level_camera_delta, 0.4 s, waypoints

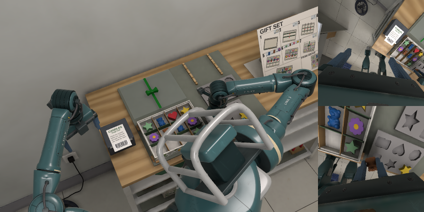R 154 1203 772, 0 100 0, 54 0 84, 28. L -323 958 569, 0 100 0, 72 0 70, 110. Base. Camera 2147, -6 81 58, 100 7 0

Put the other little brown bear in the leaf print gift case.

R477501489500428500490 L500500500
